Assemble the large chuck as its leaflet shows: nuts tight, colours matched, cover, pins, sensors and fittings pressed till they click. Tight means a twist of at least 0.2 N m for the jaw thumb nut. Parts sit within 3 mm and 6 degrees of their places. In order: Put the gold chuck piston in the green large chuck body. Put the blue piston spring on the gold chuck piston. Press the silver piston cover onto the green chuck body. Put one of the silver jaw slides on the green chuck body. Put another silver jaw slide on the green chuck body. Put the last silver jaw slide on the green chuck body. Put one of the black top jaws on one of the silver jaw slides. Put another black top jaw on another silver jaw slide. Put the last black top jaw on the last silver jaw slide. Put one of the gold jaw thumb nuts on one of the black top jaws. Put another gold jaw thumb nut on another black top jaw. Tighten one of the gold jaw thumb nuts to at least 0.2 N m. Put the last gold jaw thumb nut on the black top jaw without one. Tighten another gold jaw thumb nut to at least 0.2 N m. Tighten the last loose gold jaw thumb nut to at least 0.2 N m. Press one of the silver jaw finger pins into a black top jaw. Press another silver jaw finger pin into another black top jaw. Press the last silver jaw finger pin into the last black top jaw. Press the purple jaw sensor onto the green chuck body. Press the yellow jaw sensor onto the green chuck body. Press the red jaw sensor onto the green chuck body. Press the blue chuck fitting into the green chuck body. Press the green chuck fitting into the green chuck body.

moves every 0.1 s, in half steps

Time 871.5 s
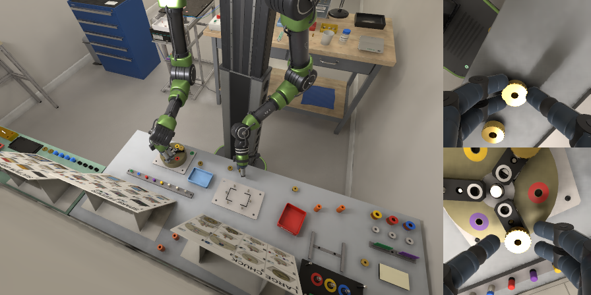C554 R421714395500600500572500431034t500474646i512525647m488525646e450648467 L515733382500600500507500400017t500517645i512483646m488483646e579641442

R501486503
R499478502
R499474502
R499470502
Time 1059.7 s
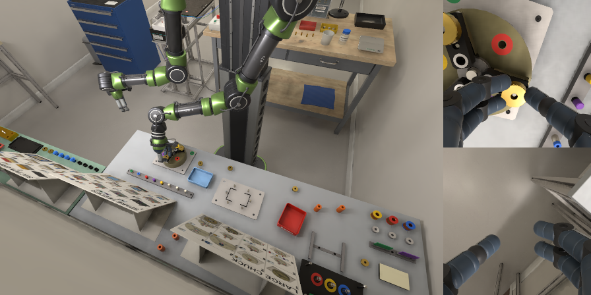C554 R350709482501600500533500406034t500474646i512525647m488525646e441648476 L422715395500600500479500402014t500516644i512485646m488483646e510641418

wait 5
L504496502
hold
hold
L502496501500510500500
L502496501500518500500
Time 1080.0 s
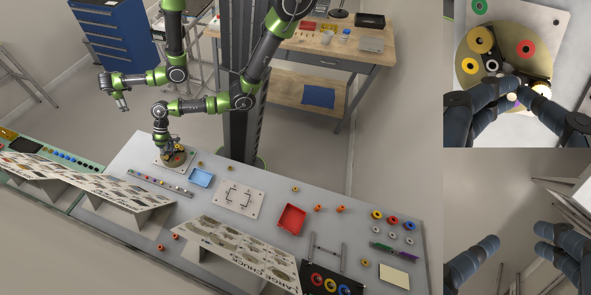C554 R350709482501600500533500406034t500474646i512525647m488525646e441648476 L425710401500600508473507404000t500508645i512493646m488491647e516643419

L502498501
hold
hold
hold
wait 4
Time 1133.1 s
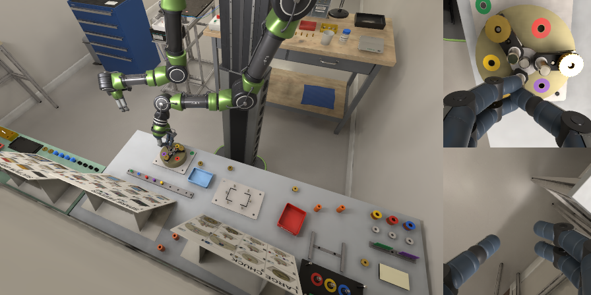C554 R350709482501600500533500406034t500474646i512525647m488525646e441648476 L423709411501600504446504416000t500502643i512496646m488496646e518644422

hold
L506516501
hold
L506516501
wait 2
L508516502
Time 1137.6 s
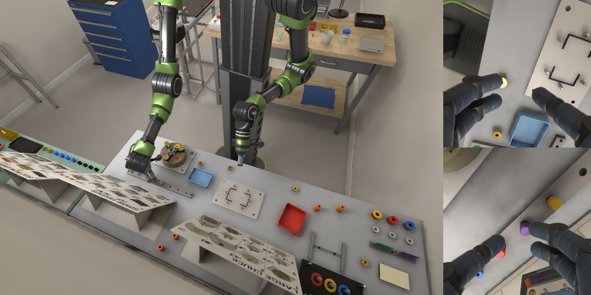C554 R404723373500600500546500411024t500479646i512520646m488521646e438637435 L513696376501600501481501402029t500524645i512477646m488478647e580637452

R505512494
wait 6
L499500502
hold
hold
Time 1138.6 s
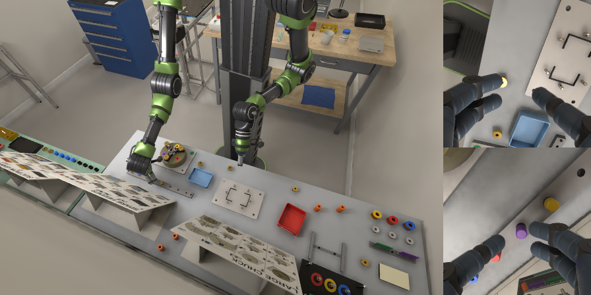C554 R405724372500600500546500411024t500479646i512520646m488521646e437636433 L513696376501600501481501402029t500524645i512477646m488478647e580637452

R499504502t500501500
R499510502t500505498i500497499m500498499
R499514502t500503500i500497500m500498500
R501514503t500502500i500498500m500499500
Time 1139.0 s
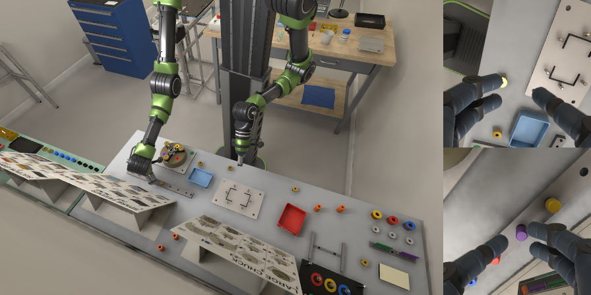C554 R404726372500600500546500411019t500482645i512518646m488519646e437636432 L513696376501600501481501402029t500524645i512477646m488478647e580637451

R501516503t500505499i500496499m500496500
R501514503t500499500i500500501m500501500
R502510501t500503499i500497500m500498500
Rt500498501i500500501m500499501
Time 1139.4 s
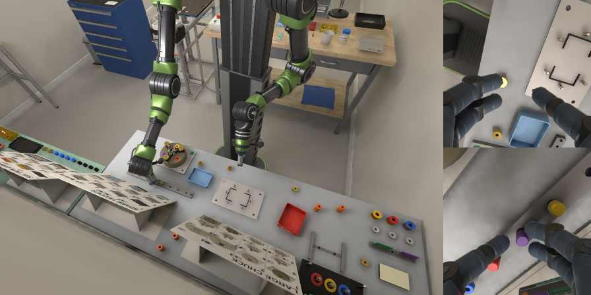C554 R404728372500600500546500411016t500484644i512516647m488518646e437635431 L513696376501600501481501402029t500524645i512477646m488478647e580637451

Rt500501500i500499499m500499500
Rt500498501i500501500m500499500
Rm500499500
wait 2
Rt500501500i500499500
R503498504t500504499i500498500m500498500
Rt500505500i500495500m500495500
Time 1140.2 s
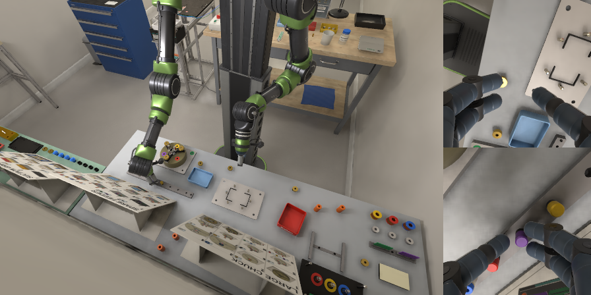C554 R405728372500600500546500411013t500485645i512515646m488516646e437635431 L513696376501600501481501402029t500524645i512477646m488478647e580637451

hold
Rt500504500i500495500m500495500
Rt500504500i500495500m500495500
Rt500505500i500495500m500495500
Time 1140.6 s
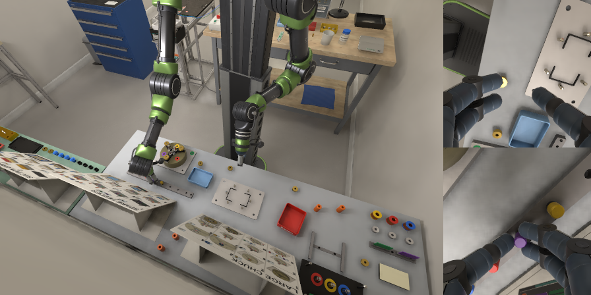C554 R405728373500600500546500411004t500489646i512510647m488511647e437635431 L513696376501600501481501402029t500524645i512477646m488478647e580637451

Rt500499500i500495500m500500499
Rt500502499i500498499m500498499
Rt500503498i500498498m500497498
Rt500505498m500497499
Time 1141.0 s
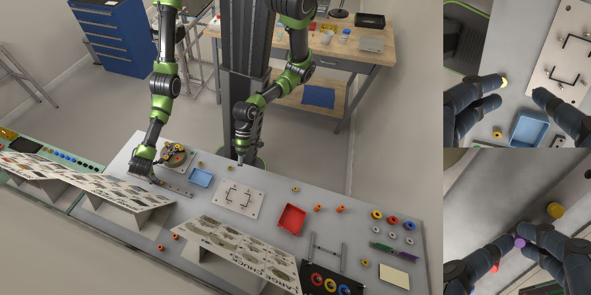C554 R405728373500600500546500411003t500489645i512509646m488510646e437635431 L513696376501600501481501402029t500524645i512477646m488478647e580637451

Rt500504499i500498499
Rm500497499
hold
R499496502
R501490503
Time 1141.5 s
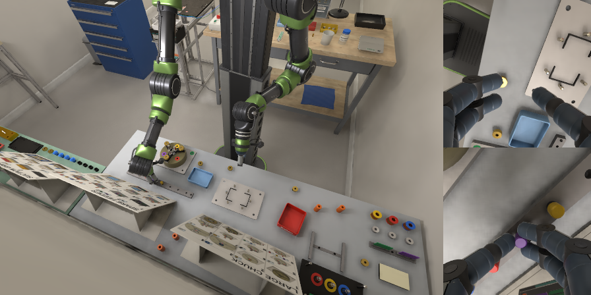C554 R405728373500600500546500411003t500490645i512509646m488511646e437635431 L513696376501600501481501402029t500524645i512477646m488478647e580637451

R501486503
R501482503
R501476503
R501468503
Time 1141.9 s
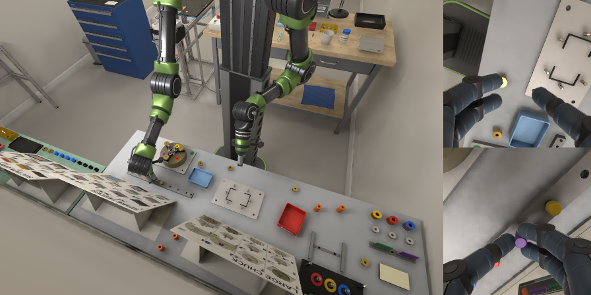C554 R405726373500600500546500411003t500490645i512509646m488511646e437636433 L513696376501600501481501402029t500524645i512477646m488478647e580637451

R503462508500498500500
R506460520498494499500
R509460533498492499500
R510458540498490499500
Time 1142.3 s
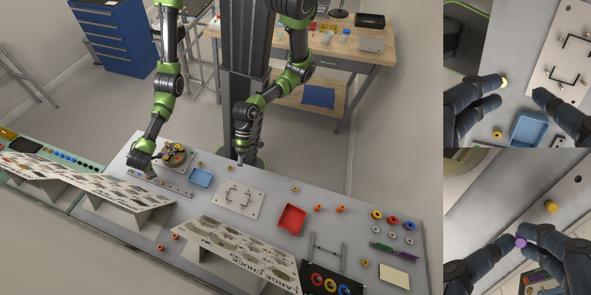C554 R406720375500600499548499412003t500490645i512509646m488511646e439639439 L513696376501600501481501402029t500524645i512477646m488478647e580637451

R512460545496488498500 L500498504
R513464553495484497500
R516466559495482496500i500497499m500496499
R516468563495482496500
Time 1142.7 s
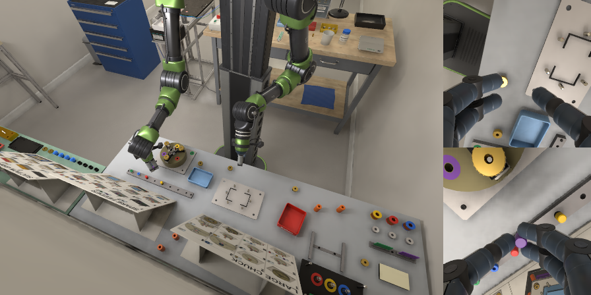C554 R408713383502600497555496417003t500490645i512509646m488510646e443644451 L513696376501600501481501402029t500524645i512477646m488478647e580637451

R516472563495484496500
R517484561
R516492559498494499500
R516498559500496500500
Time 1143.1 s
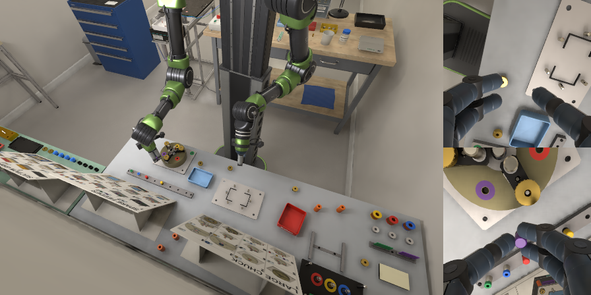C554 R410710393504600495561494421003t500490645i512509646m488510647e447647463 L513696376501600501481501402029t500524645i512477646m488478647e580637451

R514498560500496500500
R514500560500496500500
R513502553500498500500
R511508538500504500500
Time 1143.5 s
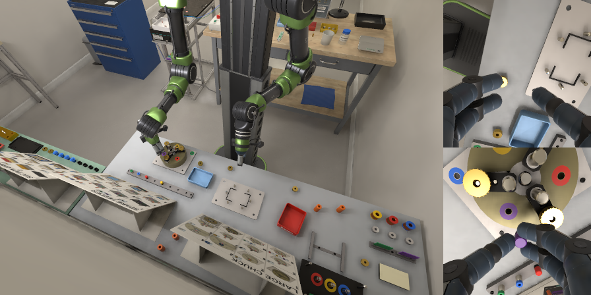C554 R412710402504600495562493422003t500490645i512509646m488510647e450649472 L513696376501600501481501402029t500524645i512477646m488478647e580637451

R507512528502510501500
R505516518502514501500
R504514515502512501500
R503508508500508500500
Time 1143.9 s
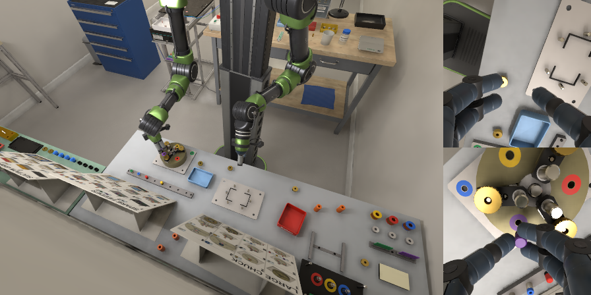C554 R413712406503600495557494418003t500490645i512509646m488510647e451649475 L513696376501600501481501402029t500524645i512477646m488478647e580637451

hold
R501500503
hold
hold
R502502501500502500500
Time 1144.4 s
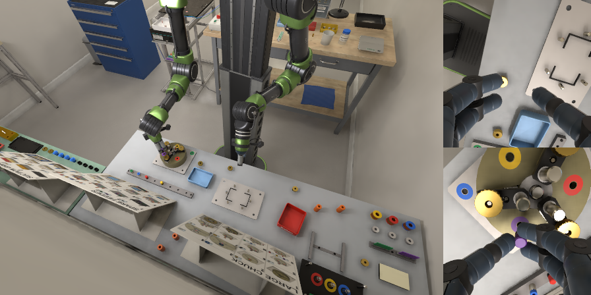C554 R414713406503600495556494417003t500490645i512509646m488510647e451649475 L513696376501600501481501402029t500524645i512477646m488478647e580637451

R502506501502506501500
R502510501503508499500
R504512502504508500500
R504512502504508500500
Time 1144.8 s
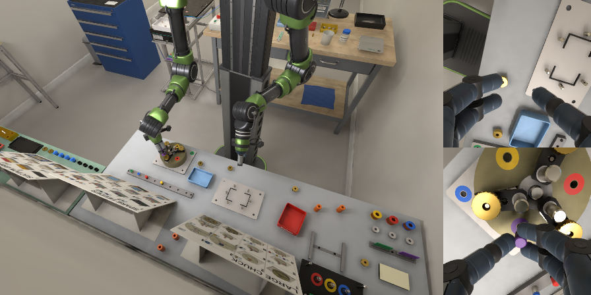C554 R414714406503600496553495415003t500490645i512509646m488510647e450649474 L513696376501600501481501402029t500524645i512477646m488478647e580637451

R504510502
R502506501502506501500
hold
R502500501500502500500
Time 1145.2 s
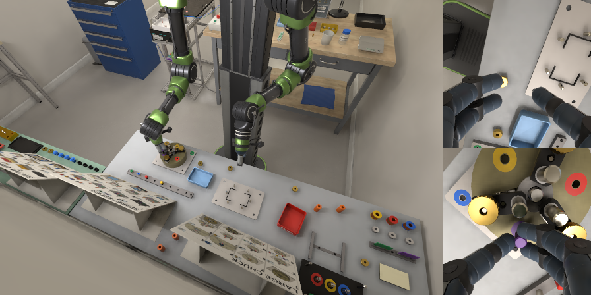C554 R414716406503600498550497413003t500490645i512509646m488510647e450649473 L513696376501600501481501402029t500524645i512477646m488478647e580637451

hold
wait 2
R499500502
R499502502
hold
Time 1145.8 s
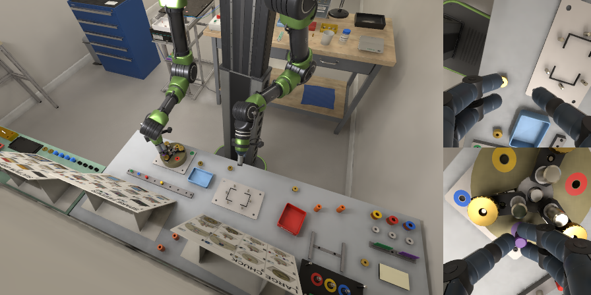C554 R414716406503600498550497413003t500490645i512509646m488510647e450649473 L513696376501600501481501402029t500524645i512477646m488478647e580637451

R501502503
R501502503
R501504503
R502504501
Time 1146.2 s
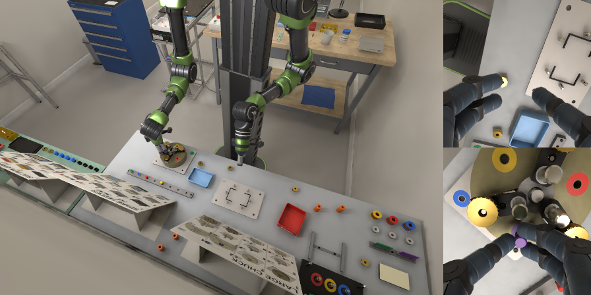C554 R414717406503600498550497413003t500490645i512509646m488510647e450649473 L513696376501600501481501402029t500524645i512477646m488478647e580637451

R502504501
R500504500
R499504502
hold
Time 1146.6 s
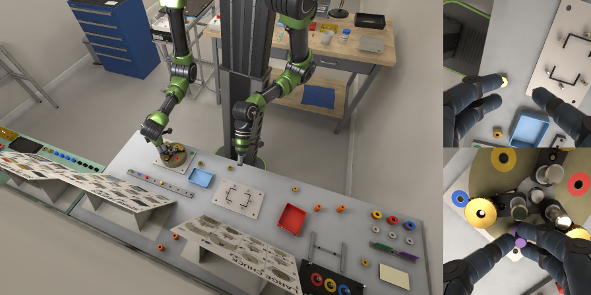C554 R414718406503600498550497413003t500490645i512509646m488510647e450649473 L513696376501600501481501402029t500524645i512477646m488478647e580637451

hold
hold
hold
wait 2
R502500501
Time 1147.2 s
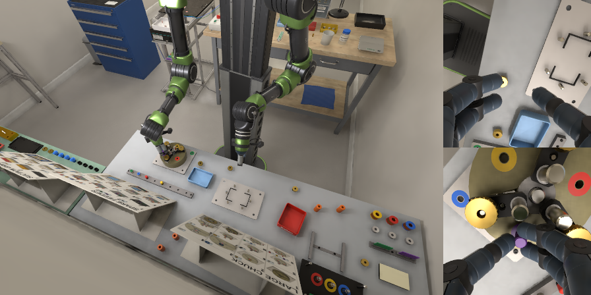C554 R414718406503600498550497413003t500490645i512509646m488510647e450649473 L513696376501600501481501402029t500524645i512477646m488478647e580637451

R502502501500502500500
R502502501500504500500
hold
R501502503500504500500
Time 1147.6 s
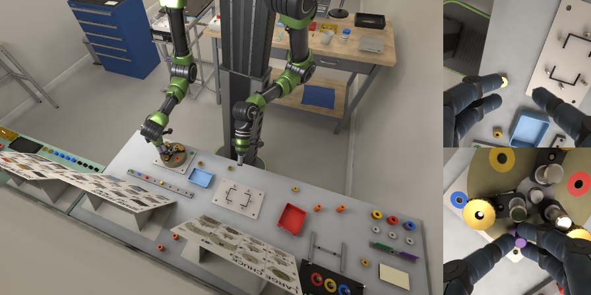C554 R414718406503600498549497413003t500490645i512509646m488510647e450649472 L513696376501600501481501402029t500524645i512477646m488478647e580637451

R501502503500504500500
R501502503500504500500
hold
hold
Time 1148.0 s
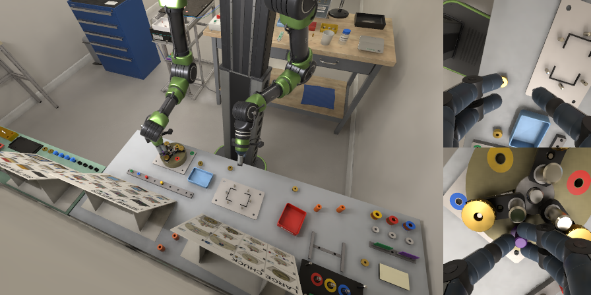C554 R414718406503600498547497412003t500490645i512509646m488510647e450649472 L513696376501600501481501402029t500524645i512477646m488478647e580637451

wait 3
Ri500498499m500497499
Rt500500499i500500499m500499499
Rt500498500i500503500m500502500
Rt500497500i500503500m500502500
Rt500497500i500503500m500502500
Rt500498500i500503501
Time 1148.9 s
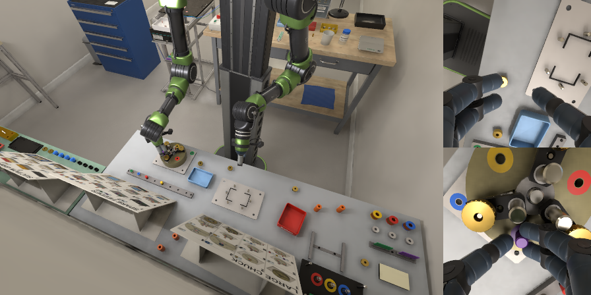C554 R414718406503600498547497412008t500487645i512511646m488512647e450649472 L513696376501600501481501402029t500524645i512477646m488478647e580637451

Ri500503501m500502500
R500494500
R500490500t500499500i500501500m500502500
R500484500500498500500m500501500
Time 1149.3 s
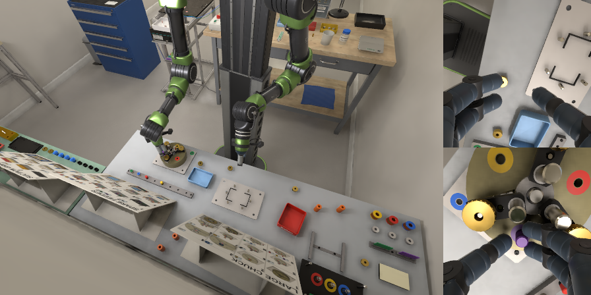C554 R414718406503600498547497412011t500486645i512514647m488514647e450649472 L513696376501600501481501402029t500524645i512477646m488478647e580637451

R502482501500494500500t500499500
R502480501500490500500
R502482501m500499500
R500488500500494500500
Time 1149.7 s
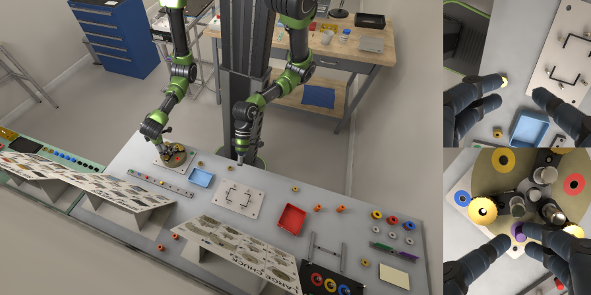C554 R414715406503600498550497414012t500485645i512514647m488514647e450649473 L513696376501600501481501402029t500524645i512477646m488478647e580637451

hold
hold
hold
R503500499t500504500i500495500m500496500
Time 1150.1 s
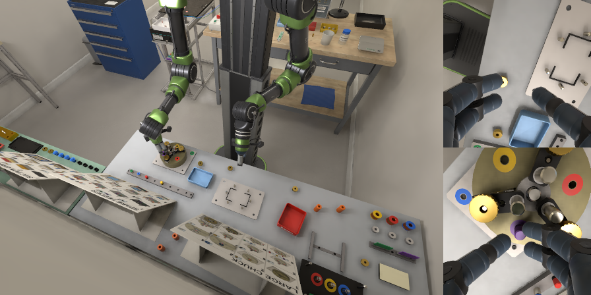C554 R414714406503600498551497414011t500485645i512514647m488514647e450649473 L513696376501600501481501402029t500524645i512477646m488478647e580637451

R504500495t500505500m500495500
R505500494i500494500m500495500
R505498494t500505500i500494500m500495500
Rt500505500i500494500m500495500
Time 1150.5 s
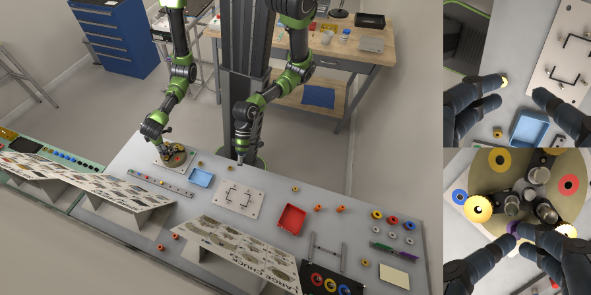C554 R415714405503600498551497414000t500491645i512507647m488508647e450649472 L513696376501600501481501402029t500524645i512477646m488478647e580637451

Rt500503500i500498500m500498500
Rt500503499i500496499m500497499
Rt500506497i500494497m500494498
Rt500508496i500492497m500493497
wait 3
R502502501500504500500
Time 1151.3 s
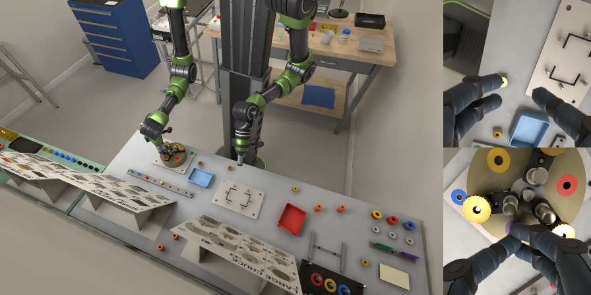C554 R415714405503600498551497414000t500495644i512503646m488503646e450648472 L513696376501600501481501402029t500524645i512477646m488478647e580637451

R502504501500506500500
R500504500500508500500
hold
R499502502
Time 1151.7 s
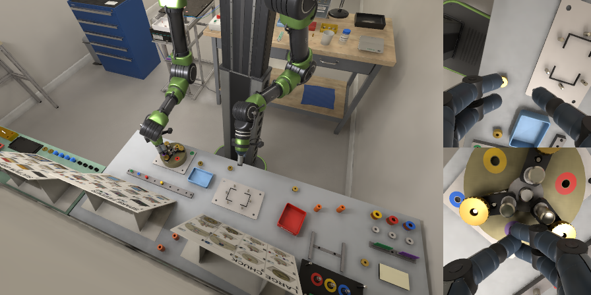C554 R415715404503600498548497412000t500495644i512503646m488503646e449648471 L513696376501600501481501402029t500524645i512477646m488478647e580637451

R501502503
R501504503
hold
hold
hold
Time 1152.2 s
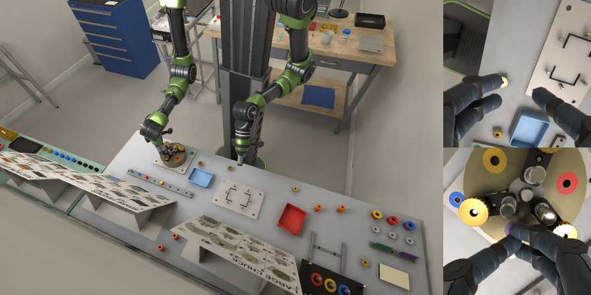C554 R415715405503600498548497412000t500496644i512503646m488503646e449648471 L513696376501600501481501402029t500524645i512477646m488478647e580637451

R501504503
R501508503
hold
R501508503
R501510503
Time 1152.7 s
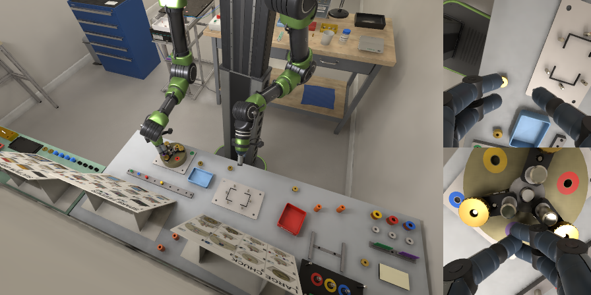C554 R415716405503600498548497412000t500496643i512503646m488503646e449648471 L513696376501600501481501402029t500524645i512477646m488478647e580637451

hold
hold
R502510501
R502512501
hold
hold
R502510501
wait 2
R499496502498498499500
R497490501497494501500i500495497
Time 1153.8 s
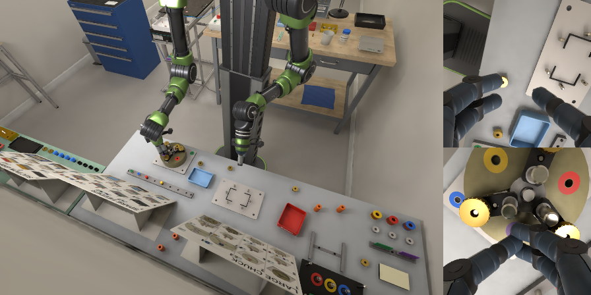C554 R415716405502600498548497412000t500497643i512503646m488503646e450648471 L513696376501600501481501402029t500524645i512477646m488478647e580637451

R492482498497486501500t500501500i500499498m500499499
R485476495498480499500t500495501i500505500m500505500
R481474493498474499500t500491502i500510501m500509501
R482474487500472500500t500493502i500506501m500506501
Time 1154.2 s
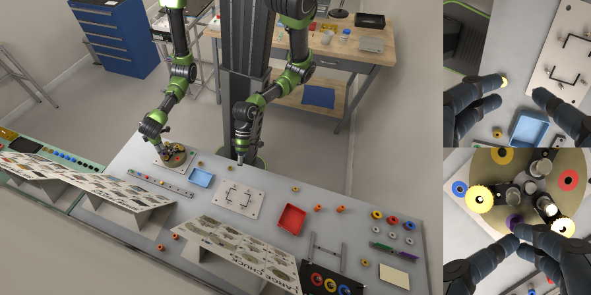C554 R413713404503600497556496418000t500492645i512507646m488507646e450649472 L513696376501600501481501402029t500524645i512477646m488478647e580637451

R491480467501470503500t500488501i500512501m500512501
R503486442503468504500t500490500i500510500m500510500
R515492423503466504500m500508500
R518496416503466504500
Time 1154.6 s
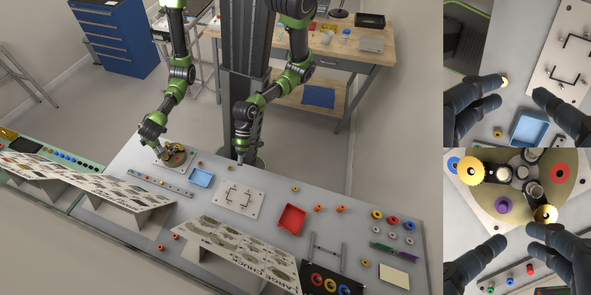C554 R412710396502600499570498429021t500480645i512518647m488518646e448648467 L513696376501600501481501402029t500524645i512477646m488478647e580637451

R515508418501470503500
R512524424501478503500
R506536427499484502500
R506540427500488500500
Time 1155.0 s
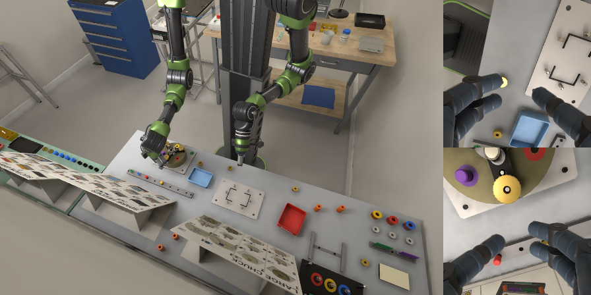C554 R415713383501600500580500440023t500479645i512520647m488520646e447646455 L513696376501600501481501402029t500524645i512477646m488478647e580637451

R503542428498488499500
R502540430498488499500
R503534448
R503526466
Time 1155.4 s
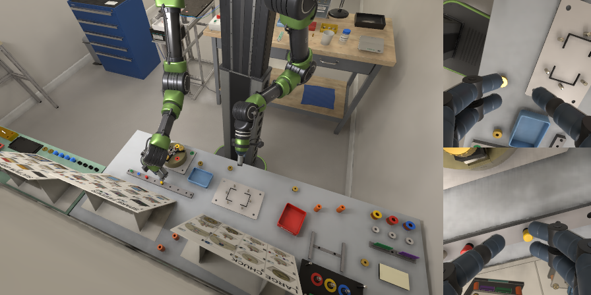C554 R415720371501600500584499445023t500479645i512520647m488520646e445642443 L513696376501600501481501402029t500524645i512477646m488478647e580637451

R502522481
R502518487
R501512494
R501506498
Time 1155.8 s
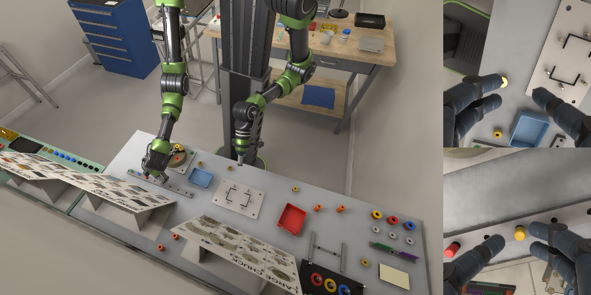C554 R415724368501600500584499446023t500479645i512520647m488520646e445640439 L513696376501600501481501402029t500524645i512477646m488478647e580637451

hold
hold
hold
R499506502t500502500i500499500m500499500
R497512501t500505499i500496499m500496499
